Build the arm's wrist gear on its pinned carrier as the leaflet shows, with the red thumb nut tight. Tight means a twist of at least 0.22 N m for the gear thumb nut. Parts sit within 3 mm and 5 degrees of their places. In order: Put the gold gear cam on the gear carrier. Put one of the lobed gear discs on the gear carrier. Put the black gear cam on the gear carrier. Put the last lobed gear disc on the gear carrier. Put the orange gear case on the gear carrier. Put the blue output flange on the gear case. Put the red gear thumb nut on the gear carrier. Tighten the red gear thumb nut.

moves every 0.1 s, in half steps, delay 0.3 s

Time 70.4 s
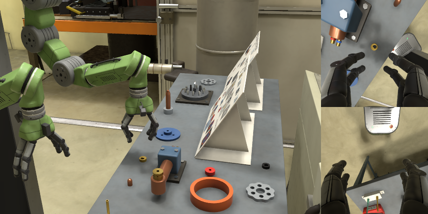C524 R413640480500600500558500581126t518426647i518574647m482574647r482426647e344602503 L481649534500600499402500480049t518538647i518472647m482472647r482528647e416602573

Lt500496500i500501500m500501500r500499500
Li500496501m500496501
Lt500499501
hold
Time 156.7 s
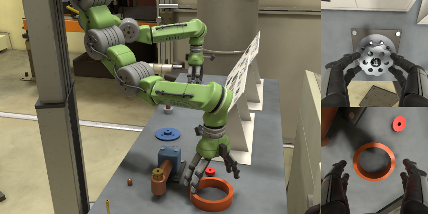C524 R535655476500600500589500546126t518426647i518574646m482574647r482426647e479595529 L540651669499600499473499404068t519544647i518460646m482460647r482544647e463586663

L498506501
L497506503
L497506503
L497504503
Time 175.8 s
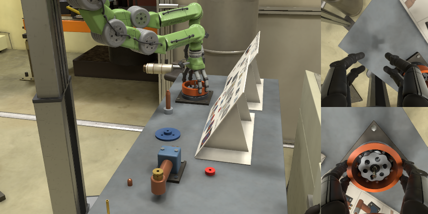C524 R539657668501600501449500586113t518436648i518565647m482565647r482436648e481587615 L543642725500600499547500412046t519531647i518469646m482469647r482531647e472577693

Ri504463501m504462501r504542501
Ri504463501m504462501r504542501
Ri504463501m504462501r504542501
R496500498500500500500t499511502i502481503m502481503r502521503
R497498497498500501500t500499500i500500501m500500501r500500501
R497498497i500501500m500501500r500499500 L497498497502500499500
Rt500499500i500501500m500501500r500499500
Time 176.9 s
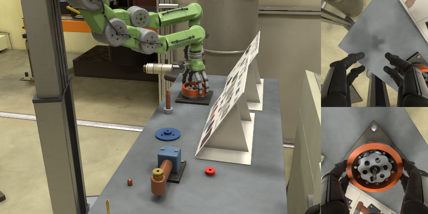C524 R539658668500600500449500586119t519433647i518568647m482568647r482433647e482587616 L542642725500600500547500412046t519531647i518469646m482469647r482531647e472577693

R496418485 L498496494
R489410465m500501500r500499500 L495496488500502500500
R483414436 L494498468500508500500
R479428400 L493498438500514500500
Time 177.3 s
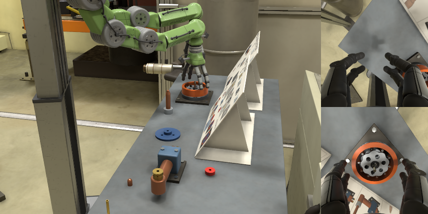C524 R539646667501600501449500586126t519426647i518574647m482573647r482427647e481585615 L543642725500600500547500412046t519531647i518469646m482469647r482531647e472577693

R479450374 L489498405501520502500
R482474359498500504500 L486498379501526502500
R485492354 L483500366500530500500
R486500355497504503500 L479502362500532500500
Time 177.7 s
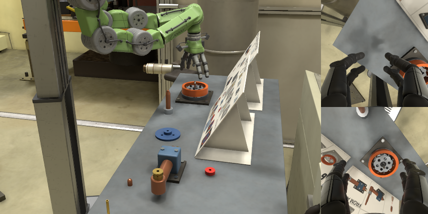C524 R536631649502600501449500586126t519426647i518574647m482574647r482426647e474586603 L541642713500600500538500408046t519531647i518469646m482469647r482531647e468578687

R488502357496514501500e458498436 L477502363498532501500e469514456
R489502358497528503500t500500499e461494444 L476500364498532501500e475520461
R487502360497540503500 L473500364497532500500e479518463
R485504357497552503500 L472500362497530500500e483512464
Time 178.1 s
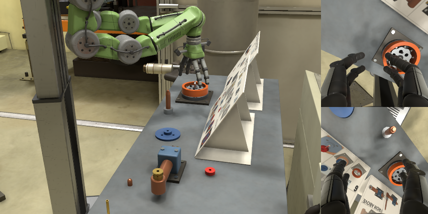C524 R533630618501600501453499588126t519426647i518574647m482574647r482426647e464588588 L537642684500600501516501401046t519531647i518469646m482469647r482531647e460581677

R485504357498562501500 L471500365498530501500
R483504358498570501500 L468500365498532501500
R479502359497576503500 L466500365498532501500
R473502358497580503500 L463500364498532501500
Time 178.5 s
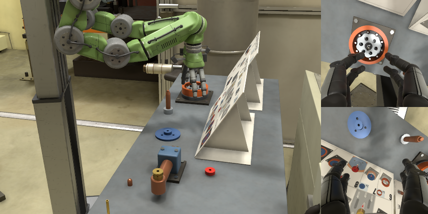C524 R530630589500600502487498599126t519426646i518574647m482574647r482426647e456589578 L532642656500600501493501400046t519531647i518469646m482469647r482531647e456583669

R466502359497582503500 L460498367498532501500
R462502360497584503500 L455500368497532503500
R456500362496584501500 L454500369496530501500
R450500365497582500500 L451500369497530500500
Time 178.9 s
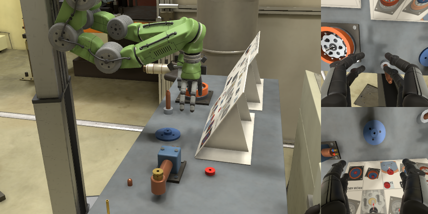C524 R525631559500600502543499590126t519426646i518574647m482574647r482426647e453591572 L524642627500600502470502405046t519531647i518469646m482469647r482531647e455582661

R441508370498578501500 L449506373498530501500
R432522374498574501500 L447516380498530501500
R424528384497566503500 L450534396497528500500
R417528394497556503500 L454552413497524500500
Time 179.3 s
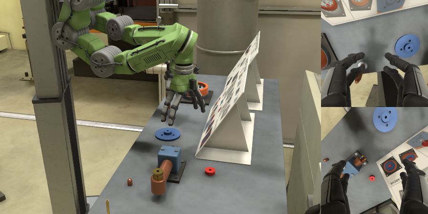C524 R515631531500600501586499551126t519426646i518574647m482574647r482426647e452593567 L514643600500600501449501414046t519531647i518469646m482469647r482531647e456580650

R421520407498544501500 L462558435497518500500
R429510421498532501500 L470550455497512500500
R443500438497522503500 L481534474497508500500
R461498457498514501500 L491516489
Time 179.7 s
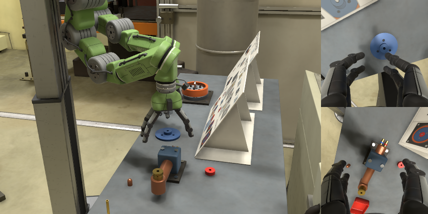C524 R500637508500600501599499512126t519426646i518574647m482574647r482426647e449597561 L504652580500600502435501424046t519531647i518469646m482469647r482531647e456582639

R477498472 L495504497
R487498487497502500500
R495498497
R497498500
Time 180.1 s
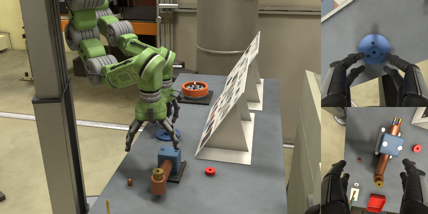C524 R491637497500600501600500501126t519426646i518574647m482574647r482426647e449597557 L502657576500600501432500426046t519531647i518469646m482469647r482531647e456583637

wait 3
R497498503
R497498505 L499500506
R498498507
Re497474503
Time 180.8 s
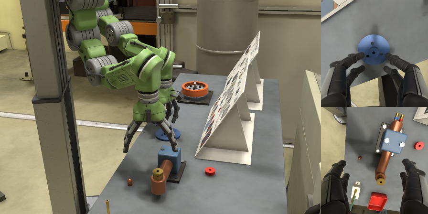C524 R490637496500600500600500501126t519426646i518574647m482574647r482426647e449597557 L502657576500600500432500426046t519531647i518469646m482469647r482531647e456583637

Re498474501
L497498503
Re500482500
Re500480500
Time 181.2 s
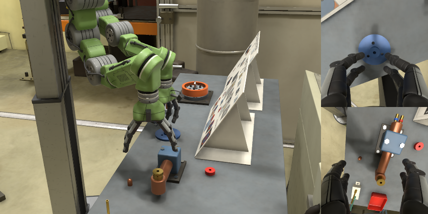C524 R490637497500600500600500501126t519426646i518574647m482574647r482426647e448596558 L502657577500600500432500426046t519531647i518469646m482469647r482531647e456584638

R498498501
hold
hold
L497508505
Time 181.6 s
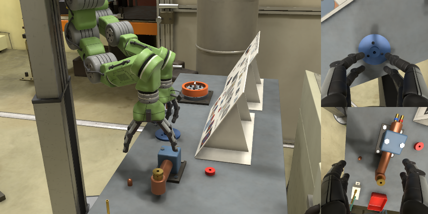C524 R490637497500600500600500501126t519426646i518574647m482574647r482426647e448595558 L502657577500600500432500426046t519531647i518469646m482469647r482531647e456584638

L494518508
L495534507
L495542504
L497536503
L498518501
